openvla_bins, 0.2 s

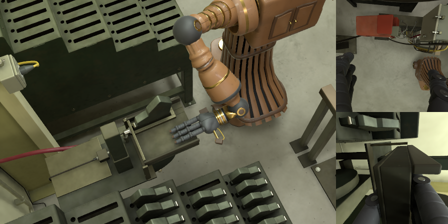R 48 91 1694, -89 46 7, -24 -33 -91, 28, tips 0 -11 154, 23 35 158, 0 35 158, -23 35 158. L 1215 -536 1747, 12 57 82, -92 37 -12, 126, tips 0 76 145, 23 -74 147, 0 -74 147, -23 -74 147. Camera 2698, -5 -43 -90

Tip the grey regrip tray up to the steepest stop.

128 129 131 138 150 117 28 128 128 127 128 128 128 128 128 128 128 128 128 128 128 128 128 128 128 255 128 128 128 128 128 128 128 128 128 128 128 128
